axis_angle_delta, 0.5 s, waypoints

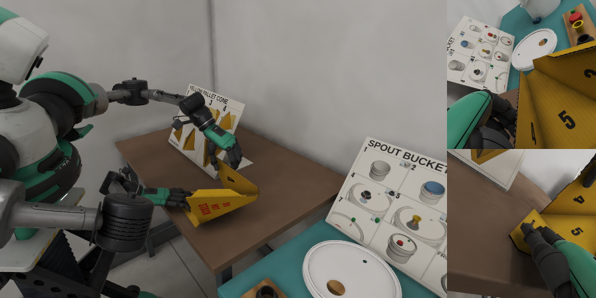R 301 177 781, 28 4 -96, 95 16 28, 29, tips 56 104 74, 27 142 97, 3 153 102, -18 146 97, -40 122 85. L 492 181 949, 4 1 -100, -84 54 -3, 32, tips 21 -25 125, 17 -75 125, 4 -69 125, -12 -70 121, -28 -72 109. Base. Camera 482 -536 1392, 1 89 -46, 100 -4 -4

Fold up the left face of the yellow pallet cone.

right position: 0.4 -0.2 -1.2; rotation: -0.10 0.99 -0.07 4.6; gripper: 1.4; thumb: 0.0 0.1 0.0; index: -0.1 -0.3 0.4; middle: -0.2 -2.7 2.1; ring: 0.0 0.2 -0.2; little: 0.0 0.0 0.0
left position: -0.8 -4.6 -7.8; rotation: 0.00 0.10 -1.00 22.1; gripper: 1.6; thumb: -1.1 0.0 -0.1; index: 0.6 1.3 -0.1; middle: 0.0 -0.1 0.0; ring: 0.0 0.0 0.0; little: 0.0 0.0 0.0
base: 0.0 0.0 0.0
